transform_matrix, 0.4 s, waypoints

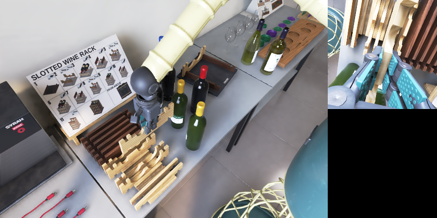R 633 193 1044, 1 0 -100, 100 -5 1, 12. Base. Camera 276 491 1708, 43 -46 -77, -73 -68 0
matrix: 0.045 0.999 0.008 0.633 0.999 -0.045 0.003 0.193 0.003 0.008 -1.000 1.044; gripper: 0.012
base: 0.000 0.000 0.000

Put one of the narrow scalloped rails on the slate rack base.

matrix: 0.012 1.000 0.001 0.606 1.000 -0.012 -0.001 0.055 -0.001 0.001 -1.000 1.099; gripper: 0.000
